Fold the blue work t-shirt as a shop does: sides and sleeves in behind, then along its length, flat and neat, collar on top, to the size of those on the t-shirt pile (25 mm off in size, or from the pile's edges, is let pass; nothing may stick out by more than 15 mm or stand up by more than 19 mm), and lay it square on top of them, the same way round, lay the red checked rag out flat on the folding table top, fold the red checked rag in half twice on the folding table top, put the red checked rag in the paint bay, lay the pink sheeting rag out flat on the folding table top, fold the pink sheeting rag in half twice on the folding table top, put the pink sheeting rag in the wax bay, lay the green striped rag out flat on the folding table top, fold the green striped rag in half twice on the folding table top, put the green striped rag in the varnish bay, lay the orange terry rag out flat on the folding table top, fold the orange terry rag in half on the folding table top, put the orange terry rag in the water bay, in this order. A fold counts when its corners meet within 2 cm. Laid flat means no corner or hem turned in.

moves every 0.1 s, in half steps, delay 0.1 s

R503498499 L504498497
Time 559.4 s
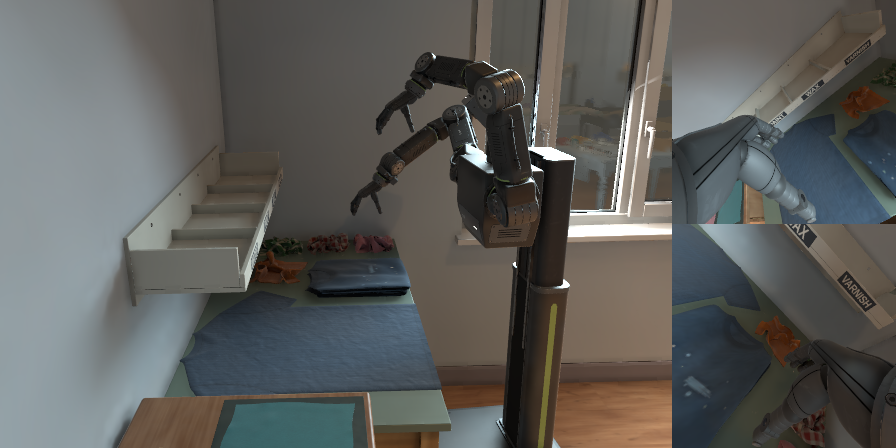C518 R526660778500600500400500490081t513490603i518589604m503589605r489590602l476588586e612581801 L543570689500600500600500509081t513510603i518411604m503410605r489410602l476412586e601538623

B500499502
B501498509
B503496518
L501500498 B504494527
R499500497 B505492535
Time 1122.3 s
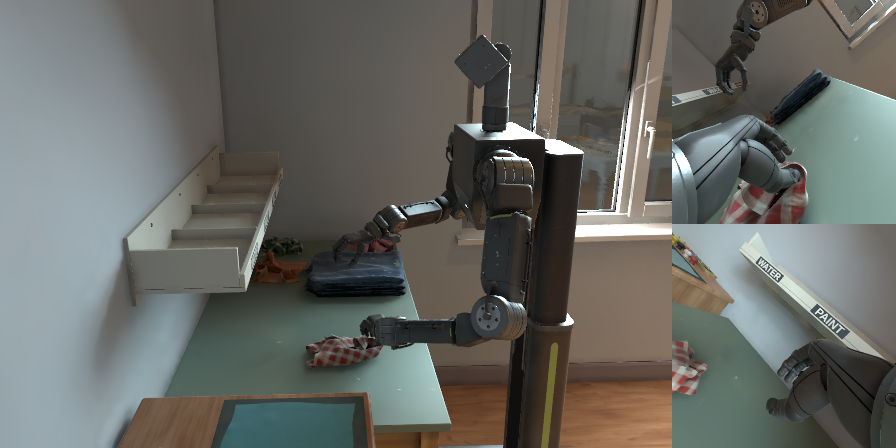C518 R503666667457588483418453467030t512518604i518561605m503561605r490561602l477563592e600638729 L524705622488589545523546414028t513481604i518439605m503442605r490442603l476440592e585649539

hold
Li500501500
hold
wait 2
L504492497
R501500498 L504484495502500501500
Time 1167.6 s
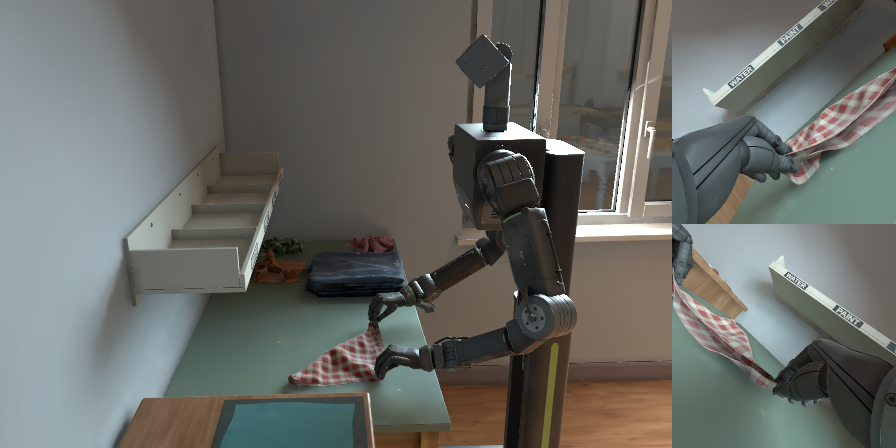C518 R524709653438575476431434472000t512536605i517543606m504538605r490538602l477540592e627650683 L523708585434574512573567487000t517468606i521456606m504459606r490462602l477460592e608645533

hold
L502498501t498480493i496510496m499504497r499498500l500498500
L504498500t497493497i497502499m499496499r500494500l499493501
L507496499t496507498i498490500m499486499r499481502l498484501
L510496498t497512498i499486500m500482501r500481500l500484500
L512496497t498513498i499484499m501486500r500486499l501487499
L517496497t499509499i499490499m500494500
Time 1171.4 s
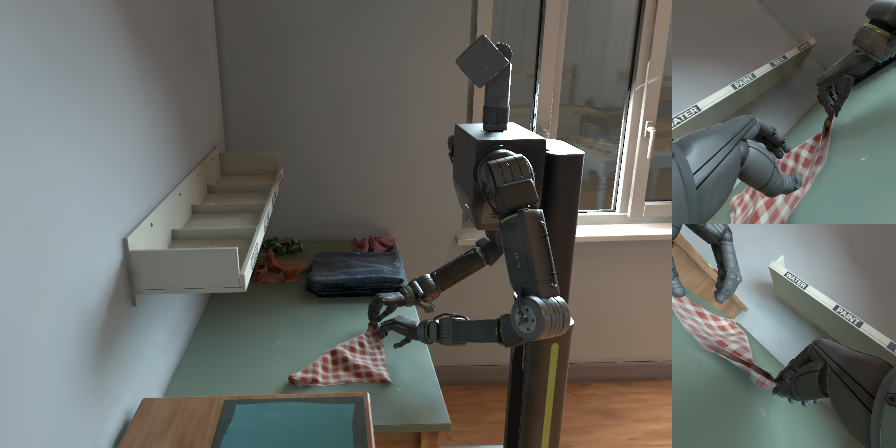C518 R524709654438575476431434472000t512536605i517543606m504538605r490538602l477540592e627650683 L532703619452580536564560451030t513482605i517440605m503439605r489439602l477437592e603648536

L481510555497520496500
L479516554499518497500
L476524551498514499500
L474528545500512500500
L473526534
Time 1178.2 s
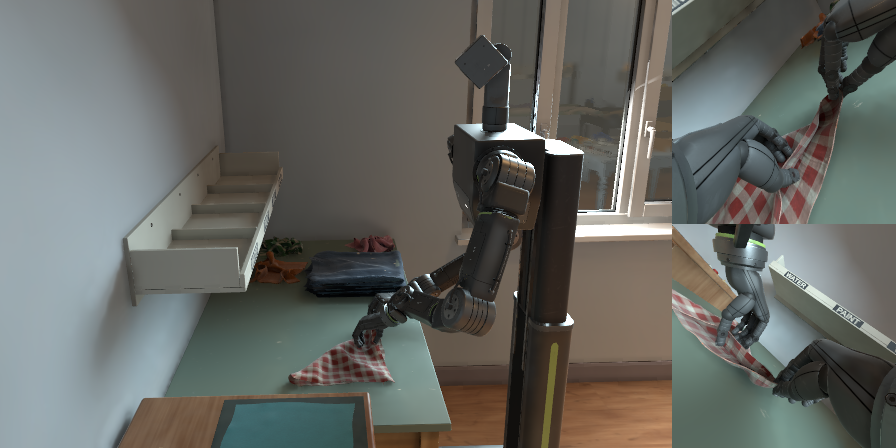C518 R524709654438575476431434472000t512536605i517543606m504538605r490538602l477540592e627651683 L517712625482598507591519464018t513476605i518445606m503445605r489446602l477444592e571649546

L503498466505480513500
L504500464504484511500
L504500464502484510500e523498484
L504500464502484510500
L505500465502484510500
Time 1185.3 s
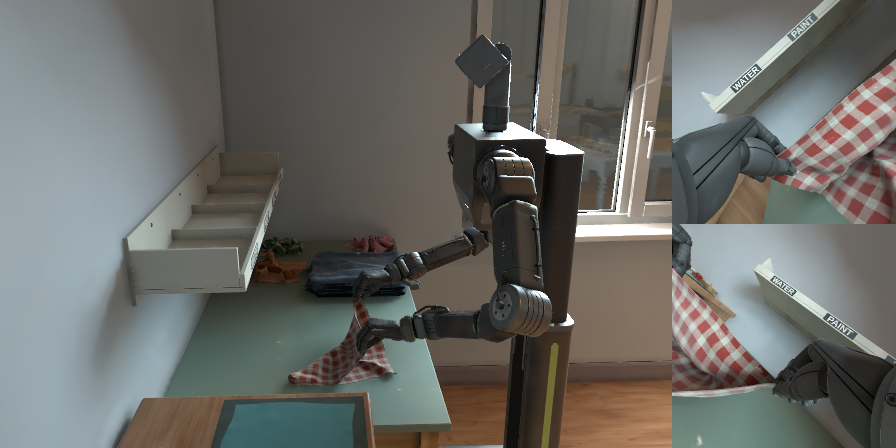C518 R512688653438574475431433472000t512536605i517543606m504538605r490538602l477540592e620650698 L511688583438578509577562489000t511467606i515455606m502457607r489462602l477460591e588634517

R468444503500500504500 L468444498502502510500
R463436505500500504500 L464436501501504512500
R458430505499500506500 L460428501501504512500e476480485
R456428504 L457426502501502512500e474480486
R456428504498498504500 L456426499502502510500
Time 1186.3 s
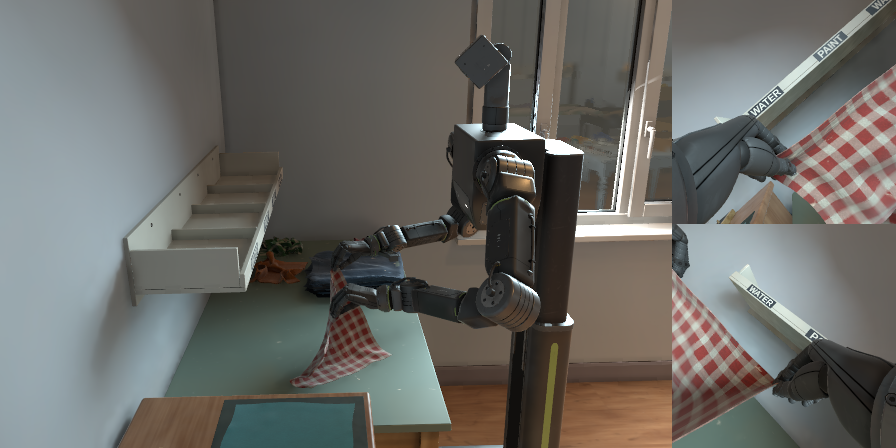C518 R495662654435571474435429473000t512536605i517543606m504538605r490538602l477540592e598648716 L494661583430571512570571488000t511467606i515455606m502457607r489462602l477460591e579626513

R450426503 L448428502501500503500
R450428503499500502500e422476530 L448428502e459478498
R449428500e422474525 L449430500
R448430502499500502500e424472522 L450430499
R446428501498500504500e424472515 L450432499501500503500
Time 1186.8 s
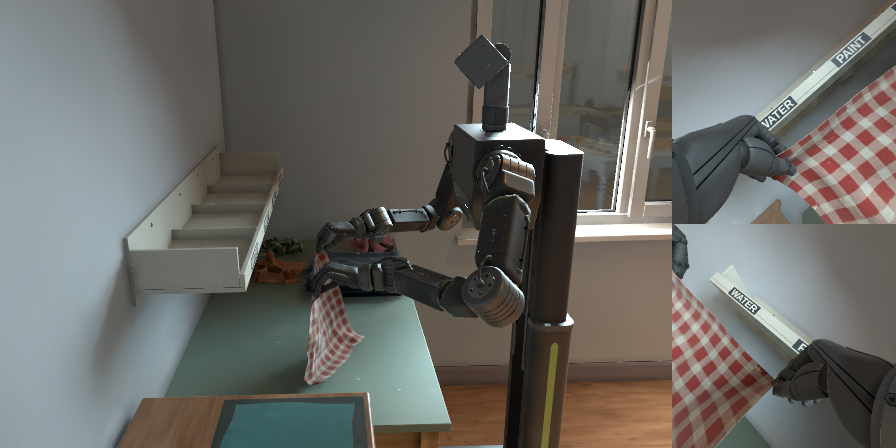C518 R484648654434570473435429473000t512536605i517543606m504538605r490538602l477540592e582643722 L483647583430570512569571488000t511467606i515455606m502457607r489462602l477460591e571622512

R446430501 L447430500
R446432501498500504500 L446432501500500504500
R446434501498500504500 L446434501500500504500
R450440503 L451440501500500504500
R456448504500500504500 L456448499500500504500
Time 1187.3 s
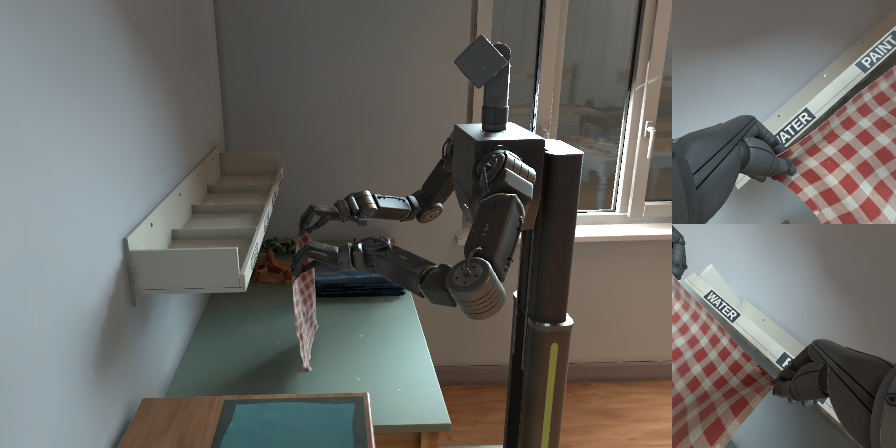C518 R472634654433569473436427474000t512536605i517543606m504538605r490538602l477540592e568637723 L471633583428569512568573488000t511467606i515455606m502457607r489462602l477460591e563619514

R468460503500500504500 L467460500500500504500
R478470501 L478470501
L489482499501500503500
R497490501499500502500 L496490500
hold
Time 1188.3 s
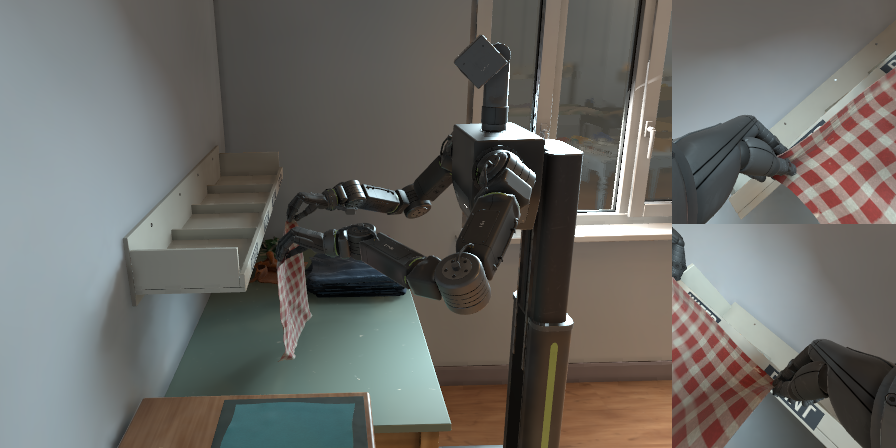C518 R466627654431567472438426474000t512536605i517543606m504538605r490538602l477540592e563635723 L465626583427567513566574488000t511467606i515455606m502457607r489462602l477460591e559617515

R504498500 L505498498
hold
hold
hold
hold
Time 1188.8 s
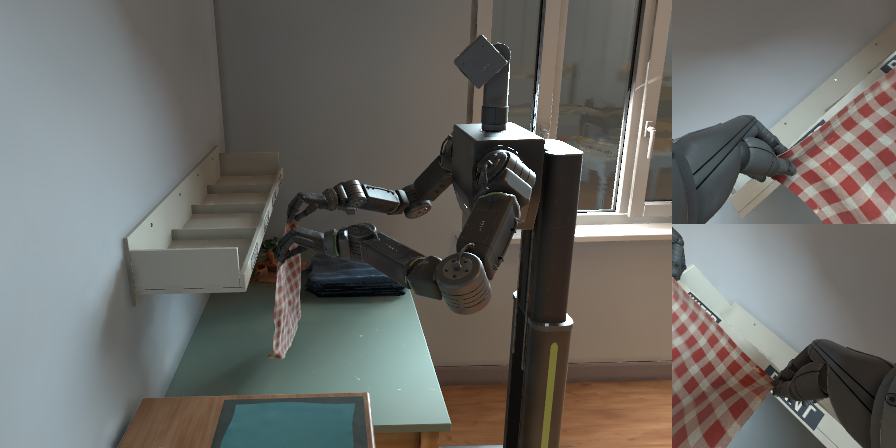C518 R466627654431567472438426474000t512536605i517543606m504538605r490538602l477540592e563635723 L465626583427567513566574488000t511467606i515455606m502457607r489462602l477460591e560617515

hold
hold
hold
hold
hold
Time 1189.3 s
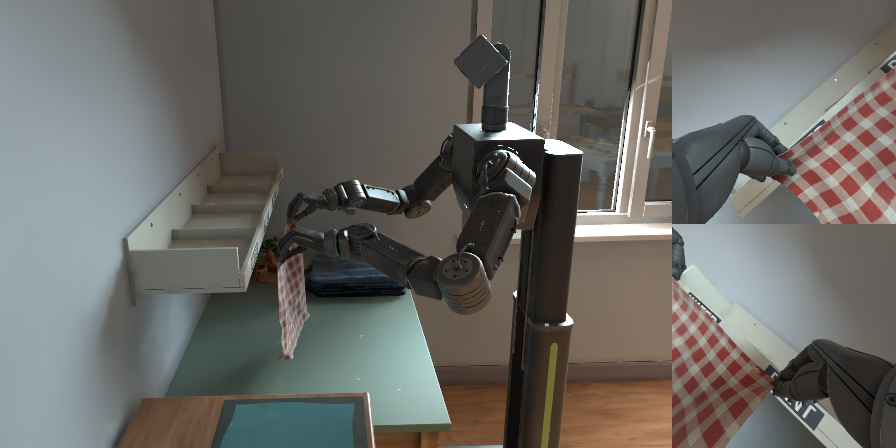C518 R466627654431567472438426474000t512536605i517543606m504538605r490538602l477540592e563635723 L465626583427567513566574488000t511467606i515455606m502457607r489462602l477460591e560617515

hold
hold
hold
hold
hold
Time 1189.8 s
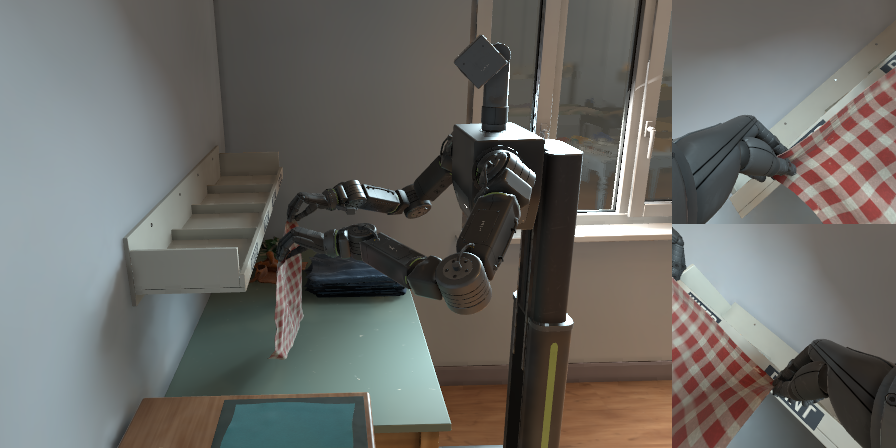C518 R466627654431567472438426474000t512536605i517543606m504538605r490538602l477540592e563635723 L465626583427567513566574488000t511467606i515455606m502457607r489462602l477460591e560617515

hold
hold
hold
hold
hold
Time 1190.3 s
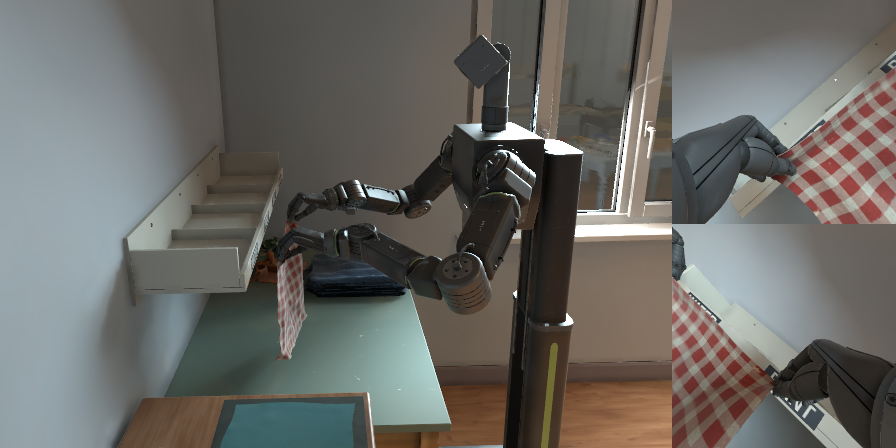C518 R466627654431567472438426474000t512536605i517543606m504538605r490538602l477540592e563635723 L465626583427567513566574488000t511467606i515455606m502457607r489462602l477460591e560617515

hold
R498504504 L500504504
R495512506501502498500 L497512507499500497500
R492526512 L491526514
R490540517502502496500 L490540517500500496500e487514518
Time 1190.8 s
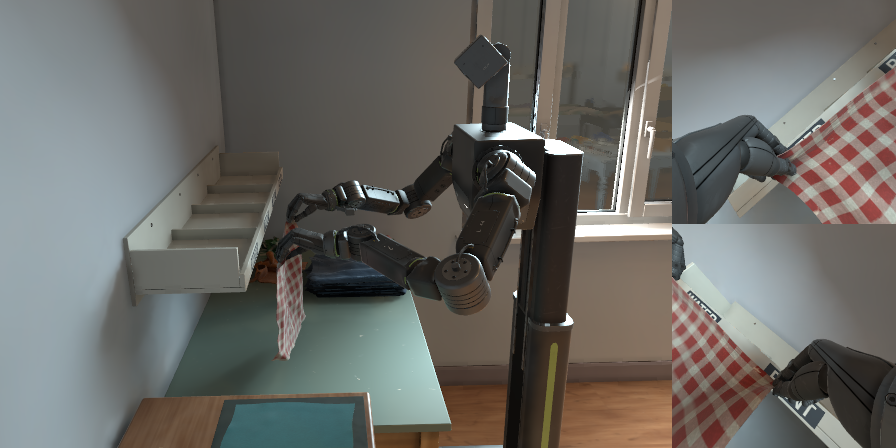C518 R465629655432568473437426474000t512536605i517543606m504538605r490538602l477540592e563635723 L464628584427568512567574488000t511467606i515455606m502457607r489462602l477460591e559618516

R495556520501500494500 L493554519500500496500
R503566521501500494500 L503564517498500495500
R520570518 L522570515498500495500
R535564514502502496500 L541570512
R551560508 L554564512
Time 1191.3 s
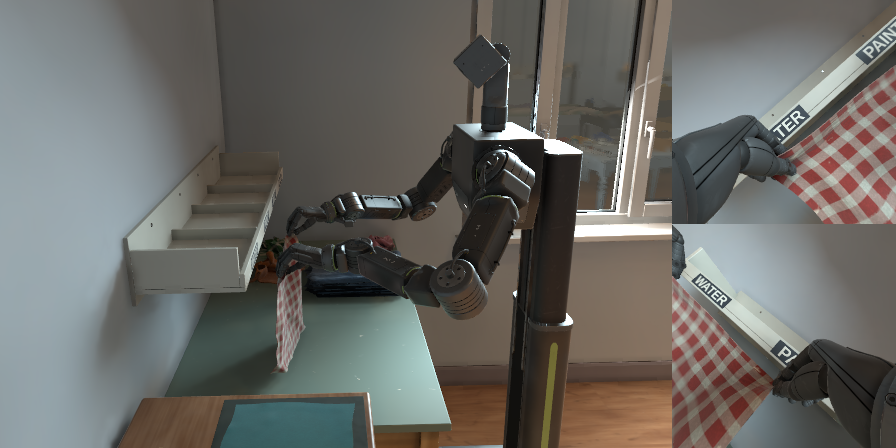C518 R466642659434570474435429474000t512536605i517543606m504538605r490538602l477540592e569638723 L466641587430570512569571488000t511467606i515455606m502457607r489462602l477460591e560624519

R559556506 L561558511501500498500
R560558504501500498500 L561556506
R556558504 L560558504e537518495
R555560501 L559560501
R555560501 L557560500
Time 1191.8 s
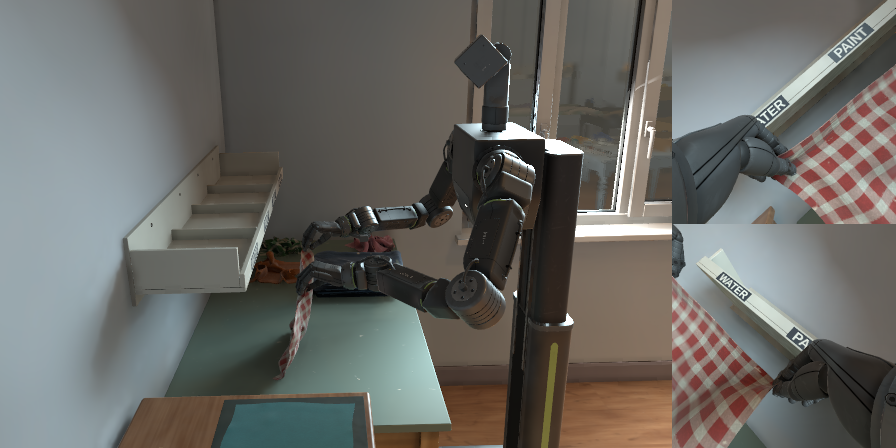C518 R478654660435571474434430474000t512536605i517543606m504538605r490538602l477540592e583643721 L478654589430571512570571488000t511467606i515455606m502457607r489462602l477460591e568629519

R557560500 L559562501499500497500
R559560501501500498500 L559560501
R561562502 L558560498
R559562501 L558560498
R559560501 L559560497
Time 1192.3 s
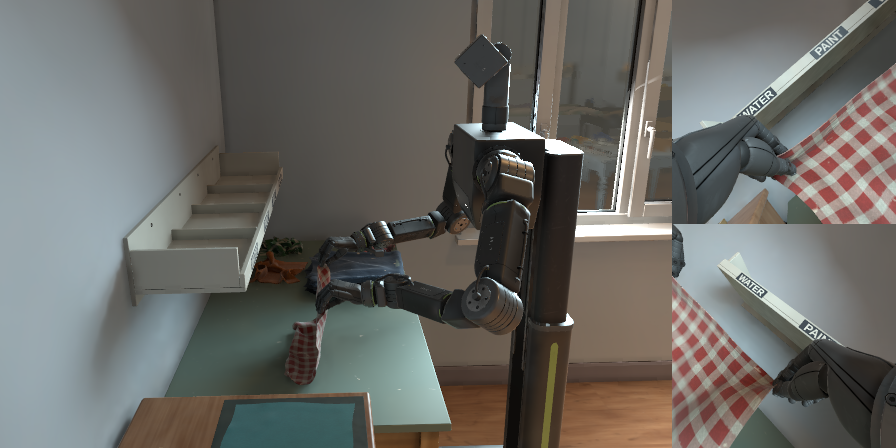C518 R490667660435572474434430473000t512536605i517543606m504538605r490538602l477540592e597647716 L490666589431572512571570488000t511467606i515455606m502457607r489462602l477460591e577633519

R560558499 L560558499
R560556499501500498500 L560556499499500497500e530510501
R562556500 L560554499e527508499
R562556500502500496500 L560554499499500497500
R562556500 L560556499499500497500
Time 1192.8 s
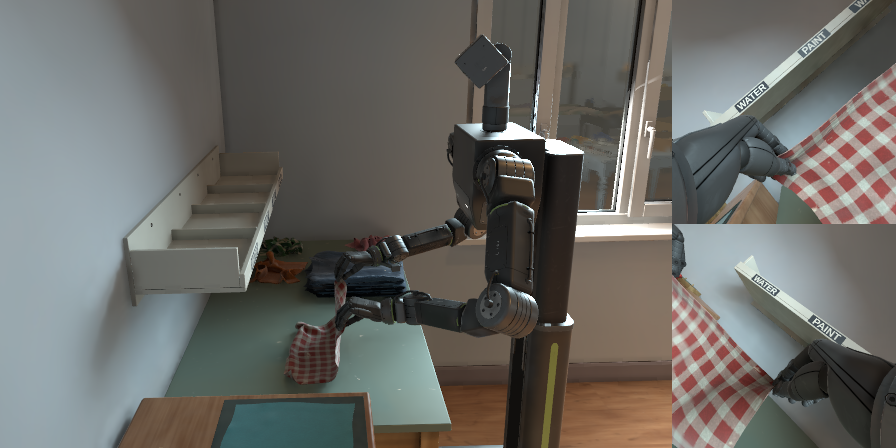C518 R503680660436573474433431473000t512536605i517543606m504538605r490538602l477540592e611649709 L503679589432572512571569487000t511467606i515455606m502457607r489462602l477460591e584635520

R564556499502502496500 L562558500500500496500
R565556502503502495500 L563556498500500496500
R566556500 L563556498498500495500
R566556500503500495500 L562554500498500495500
R564556499503500495500 L562552500498500495500
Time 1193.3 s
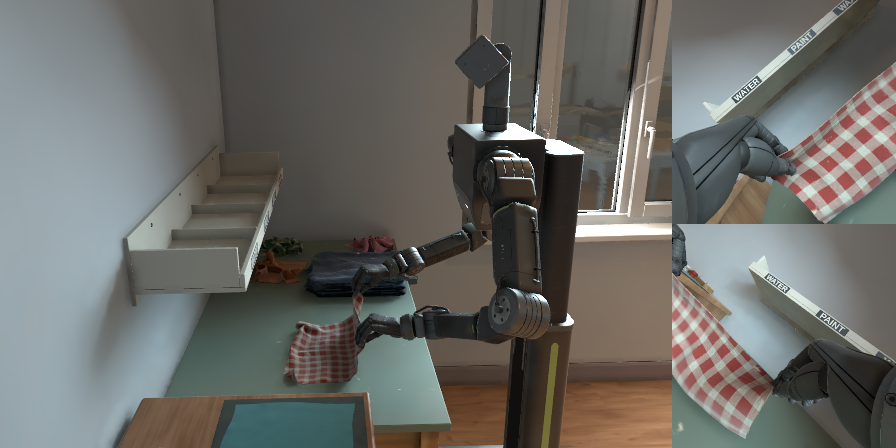C518 R515690660438574476431433472000t512537605i517543606m504538605r490538602l477540592e623648701 L514690588434574511573567487000t511467606i515455606m502457607r489462602l477460591e590638521

R564552499503500493500 L564552499499500493500
R564552499503500493500 L564554499499500493500
R564550499503500493500 L564552499499500493500
R567550498503500493500 L567550498498500490500e519504507
R570548497502500490500 L569546499498500490500
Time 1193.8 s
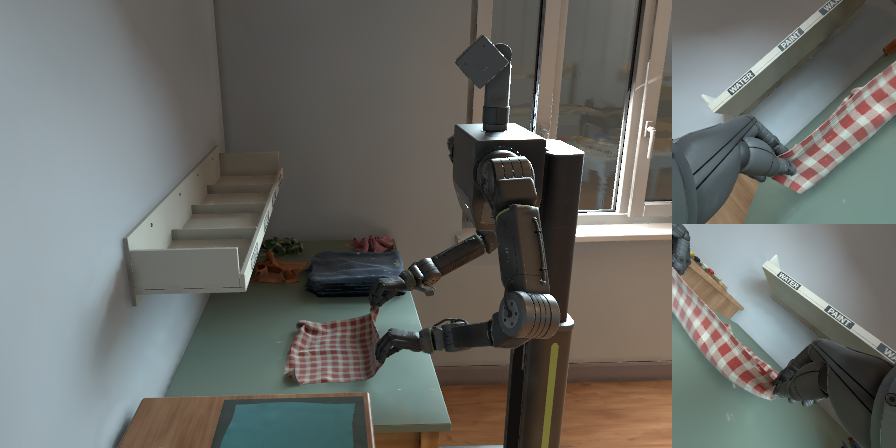C518 R528701660441578477428437471000t512537605i517543606m504538605r490538602l477540592e632646695 L527701588438578511576563487000t511467606i515455606m502457607r489462602l477460591e596639523

R572542498503500488500 L572538501497500488500
R573534499503500488500 L574532502497500488500
R572524498505500489500e542476480 L572524503497500488500
R563516498504500491500 L565516504498500490500
R549510499503500493500 L550510501499500493500t503479493
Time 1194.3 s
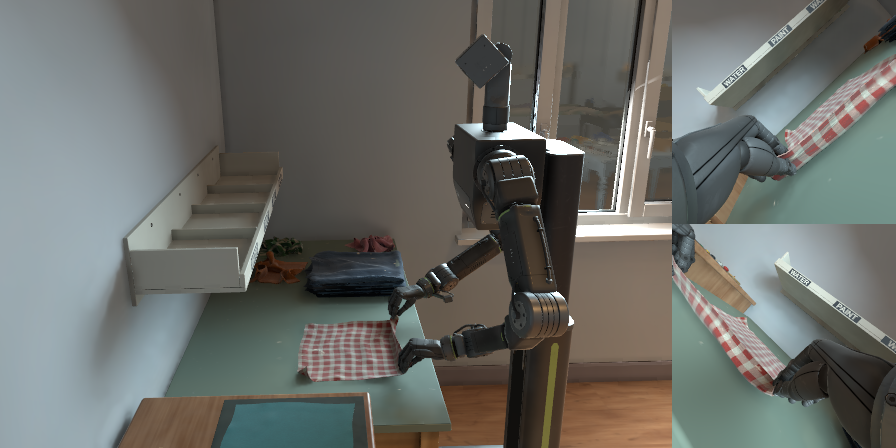C518 R544708660448583480423444469000t512537605i517543606m504538605r490538602l477540592e641641691 L543708589445583510582556486000t511467606i515455606m502457607r489462602l477460591e601639523

R534506498503500495500 L536506499498500495500
L521502499500500496500
R509502500
hold
hold
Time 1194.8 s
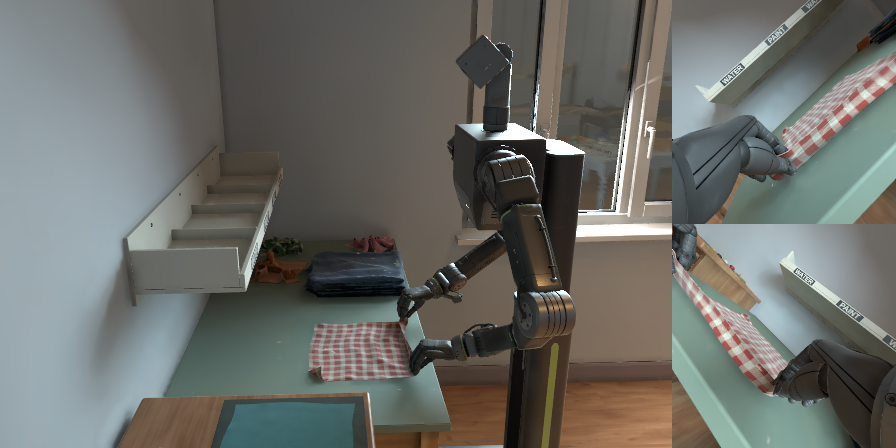C518 R548709659449584480422446469000t512537605i517543606m504538605r490538602l477540592e643639690 L547709588447584510583554486000t511467606i515455606m502457607r489462602l477460591e603639523

hold
hold
hold
R497500501 L497500501
L497502501
R497502501
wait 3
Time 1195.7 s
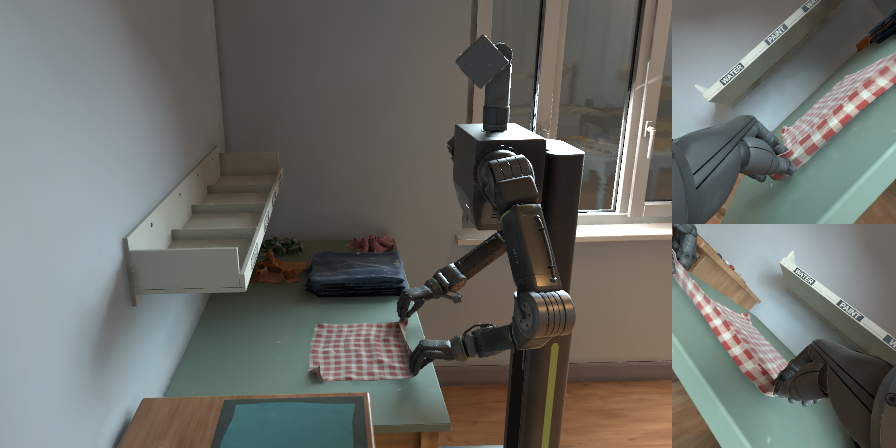C518 R548709660449584480422446469000t512537605i517543606m504538605r490538602l477540592e643639690 L547709589447584510583554486000t511467606i515455606m502457607r489462602l477460591e603639523

R502498501t502515494i500489496 L500498500
Rt501508497i501495498m499502500r499505501l499505501 L502496501t502487496i502508497m501502497r500495500l499496501
R505496504t501494499i501508501m499512501r500511501l498512501 L504496500t502502499i502495500m501490500r500488501l498489502
R508496506t500487500i500515501m499518501r499518500l500519500 L509496500t501512499i502489500m501487499r499480501l501484501
R512496508t501484499i499516500m500514500r500513500 L514496498t500515498i500489499m501488499r500483501l500486500
R514498507t501485500i499514499m500512500r501507499 L517498497t500513499i500489499m500491499r501491499l501492499
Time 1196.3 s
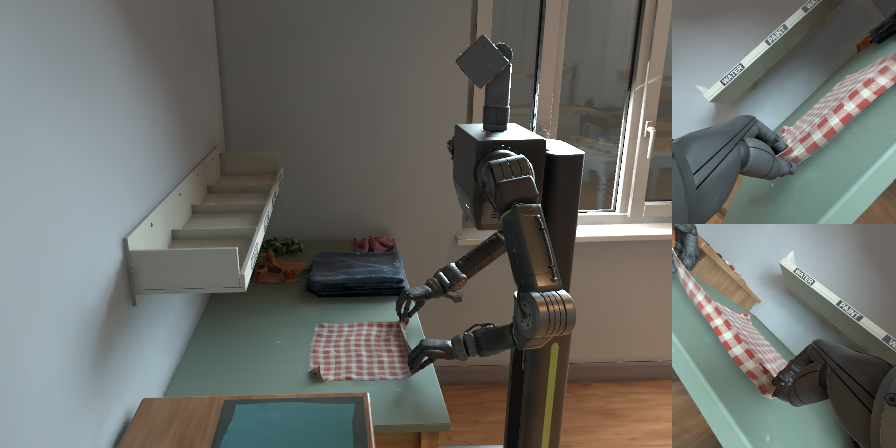C518 R548709660449584480422446469009t512529605i518551607m503551606r489551603l475554592e644638690 L548708588447584510583554486011t513471605i518449606m503447606r489447603l476448593e603638523

R516496508t500493499i500506498r501505499l501505499 L519496498t500506499i500494499m500496499r501496499l501494499
R518496508t500498500m500504500l501502500 L519496498i500497500
R518494508i500499500 L517494497
R515494509i500499500 L517492497l500499500
R514492507 L514492498
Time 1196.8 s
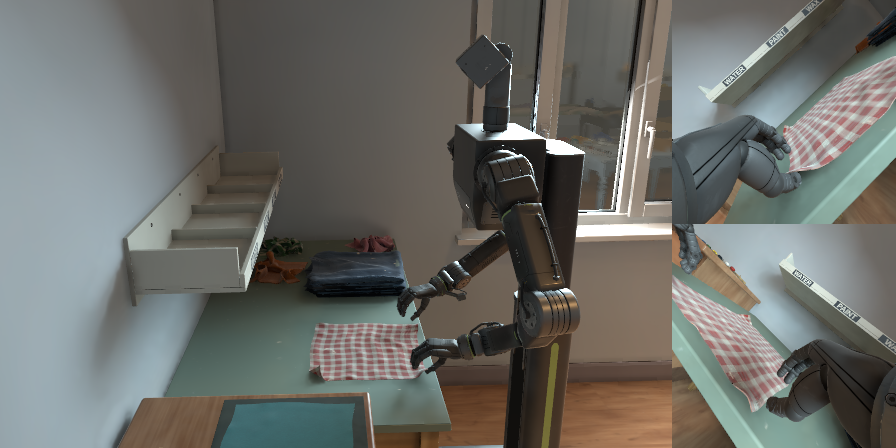C518 R552708662449584480422446469027t513520604i518559605m503559605r490559602l477561592e647636690 L552707588447584510583554486026t513480604i517441605m503442605r489441602l477440592e605637522

R511492505 L513492500
R507492503 L509494500
L506496501
R504498502
hold
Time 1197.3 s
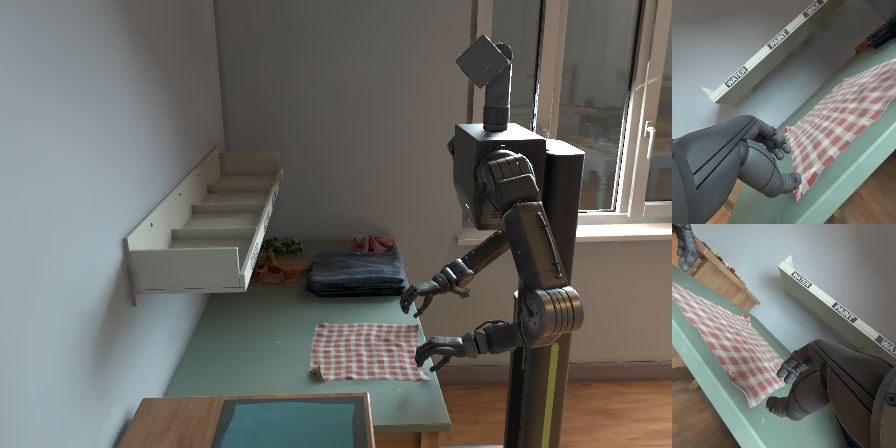C518 R554706662449584480422446469026t513520604i518558605m503559605r490559602l477561592e648635691 L554706587447584510583554486027t513480604i517441605m503442605r489441602l477439592e606636521

hold
hold
L485478504498498495500
L467458509496496489500
L448450513496494485500
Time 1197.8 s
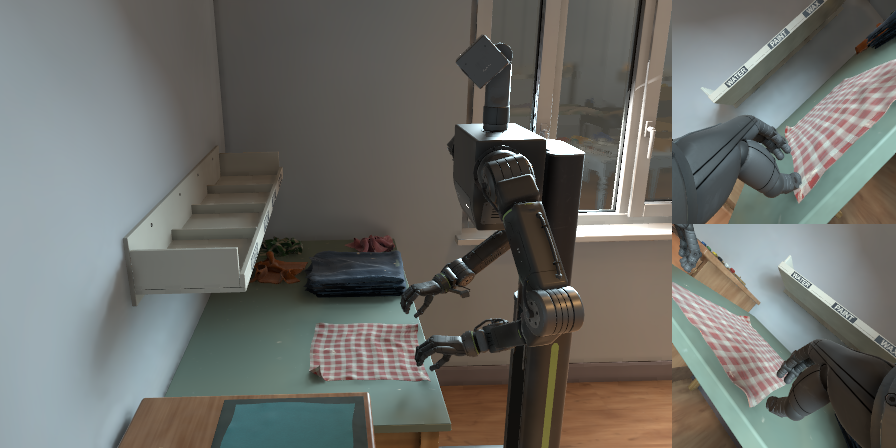C518 R554706663449584480422446469026t513520604i518558605m503559605r490559602l477561592e648634691 L551702588450586508585551486027t513480604i517441605m503442605r489441602l477439592e606636520

L433460515497494483500e469500495
L422474516498492486500e462510506
L416484518498492486500
L416490520499490488500
L416494520499490488500
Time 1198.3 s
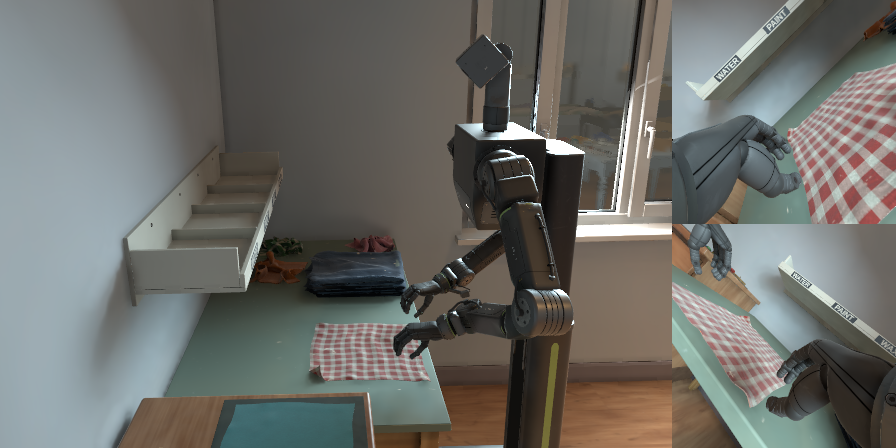C518 R554706662449584480422446469026t513520604i518558605m503559605r490559602l477561592e648634691 L537698591458591504590542490027t513480604i517441605m503442605r489441602l477439592e599638521

L418496519500490491500
L418496519500490491500
L418496519499490493500e450524532
L418496519499490493500
L418496519499492493500
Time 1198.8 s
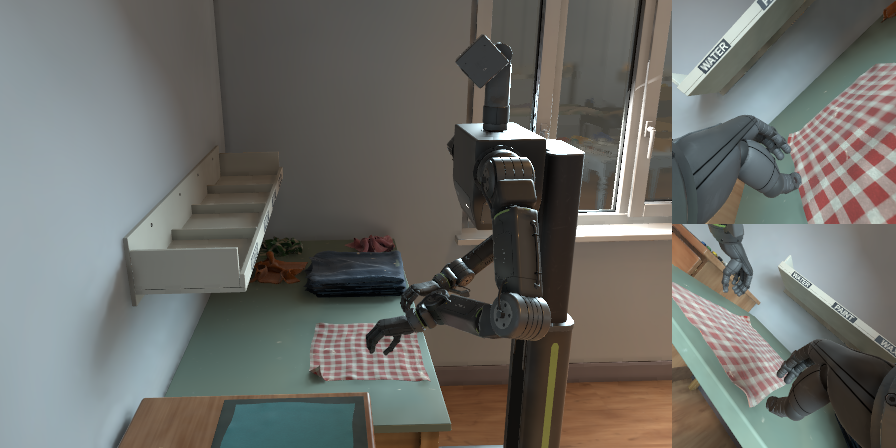C518 R554706663449584480422446469026t513520604i518558605m503559605r490559602l477561592e648634691 L520698594463593501593537497027t513480604i517441605m503442605r489441602l477439592e589643528

L417498521502492492500
L417502521502490492500
L420510520502490492500
L421518518499490493500e446514550
L423526519499490493500e445512552
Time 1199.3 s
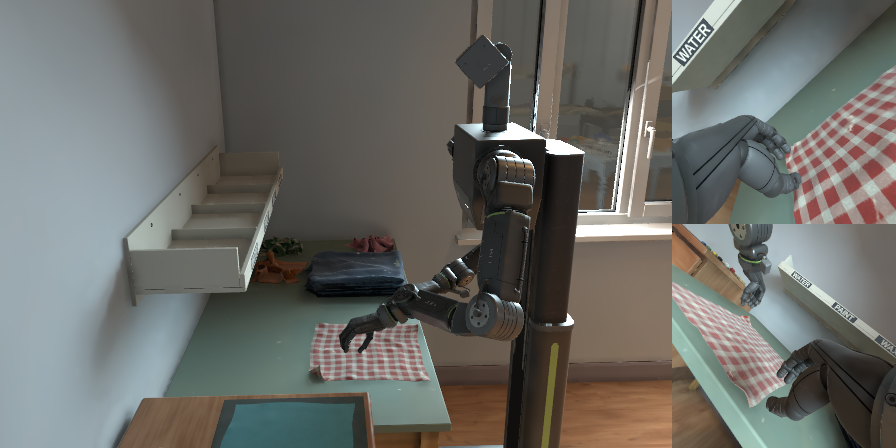C518 R554706663449584480422446469026t513520604i518558605m503559605r490559602l477561592e648634691 L503699598469595499595531503027t513480604i517441605m503442605r489441602l477439592e579647537

L424532517501492494500
L430538514501492494500
R500498500 L440546501
L453552491
L466544484
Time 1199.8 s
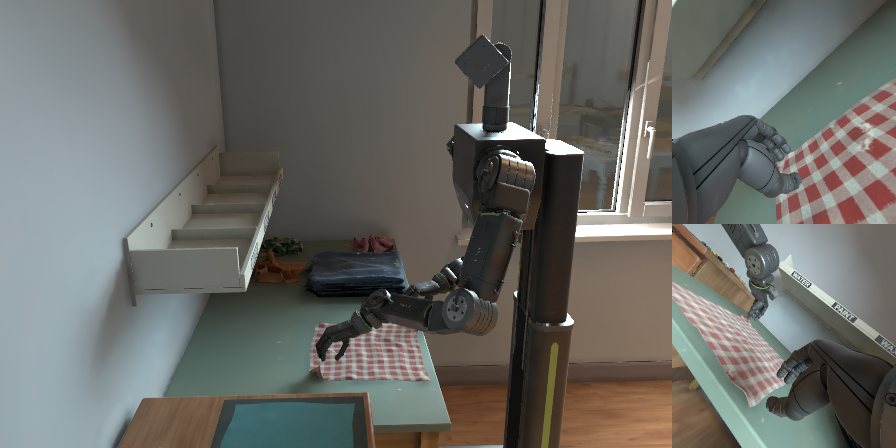C518 R554706663449584480422446469026t513520604i518558605m503559605r490559602l477561592e648634691 L488709600473596497596527508027t513480604i517441605m503442605r489441602l477439592e570649547

L475528482
L482512483
L486504482
L486500482
L483500483
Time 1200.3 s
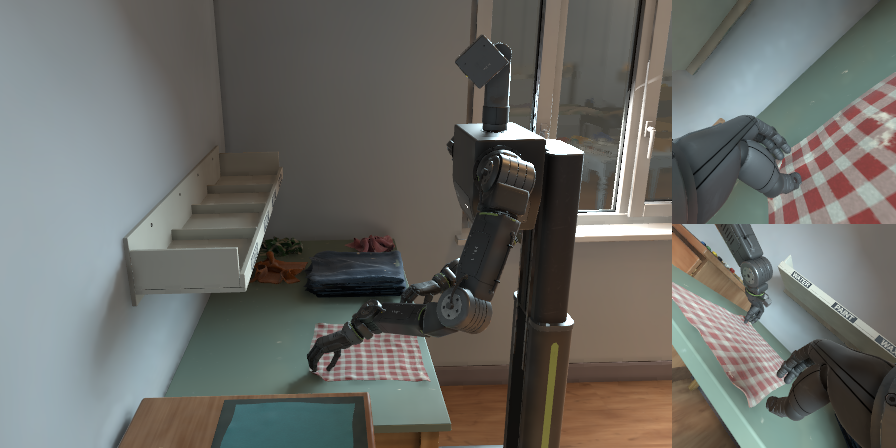C518 R554706663449584480422446469026t513520604i518558605m503559605r490559602l477561592e648634691 L485712596473596497596527508027t513480604i517441605m503442605r489441602l477439592e568648548

L482500483t500500501
L482500481
L482500481
L482500481t499500500
L482502481
